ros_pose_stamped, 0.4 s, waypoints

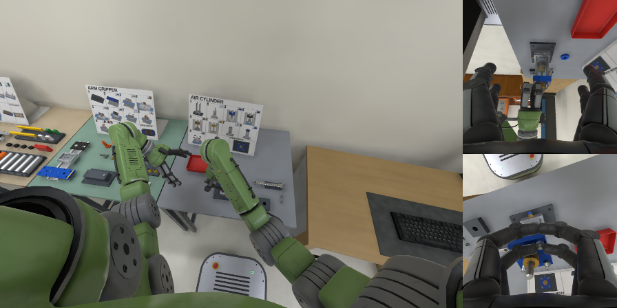R 417 110 151, 0 0 -100, 25 97 0, 0, tips 18 -7 128, 18 4 128, -18 12 131, -18 -12 131. L 449 281 202, 0 -65 -76, 100 0 0, 126, tips 18 74 147, 18 -74 147, -18 -74 147, -18 74 147. Base. Camera 105 13 833, 58 8 -81, 14 -99 0
right_pose: {position: {x: 0.4172, y: 0.1104, z: 0.1507}, orientation: {x: 0.128, y: 0.992, z: 0.002, w: 0.000}}
right_gripper: {position: 0.0000}
right_thumb: {thumb_x: 0.0184, thumb_y: -0.0072, thumb_z: 0.1283}
right_index: {index_x: 0.0184, index_y: 0.0043, index_z: 0.1280}
right_middle: {middle_x: -0.0184, middle_y: 0.0120, middle_z: 0.1306}
right_ring: {ring_x: -0.0184, ring_y: -0.0116, ring_z: 0.1307}
left_pose: {position: {x: 0.4490, y: 0.2809, z: 0.2015}, orientation: {x: 0.665, y: 0.663, z: -0.244, w: 0.242}}
left_gripper: {position: 0.1261}
left_thumb: {thumb_x: 0.0184, thumb_y: 0.0740, thumb_z: 0.1466}
left_index: {index_x: 0.0184, index_y: -0.0741, index_z: 0.1465}
left_middle: {middle_x: -0.0184, middle_y: -0.0741, middle_z: 0.1465}
left_ring: {ring_x: -0.0184, ring_y: 0.0741, ring_z: 0.1465}
base: {forward: 0.0000, left: 0.0000, turn_left: 0.000}

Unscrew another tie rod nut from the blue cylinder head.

right_pose: {position: {x: 0.4179, y: 0.1101, z: 0.1507}, orientation: {x: 0.130, y: 0.992, z: 0.002, w: 0.000}}
right_gripper: {position: 0.0145}
right_thumb: {thumb_x: 0.0184, thumb_y: -0.0157, thumb_z: 0.1308}
right_index: {index_x: 0.0184, index_y: 0.0151, index_z: 0.1309}
right_middle: {middle_x: -0.0184, middle_y: 0.0155, middle_z: 0.1311}
right_ring: {ring_x: -0.0184, ring_y: -0.0166, ring_z: 0.1308}
left_pose: {position: {x: 0.4493, y: 0.2809, z: 0.2014}, orientation: {x: 0.665, y: 0.663, z: -0.244, w: 0.242}}
base: {forward: 0.0000, left: 0.0001, turn_left: 0.000}
